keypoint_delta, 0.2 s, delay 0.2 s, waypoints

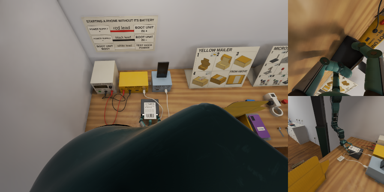R 40 790 230, 0 64 77, 0 -77 64, 78, tips 0 29 106, 49 28 153, -49 28 154. Base. Head -42 62. Camera 814, 0 88 47, 100 0 0

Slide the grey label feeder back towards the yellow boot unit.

R499501531500509492499491508i511506496m493504496 B500500500 E501500
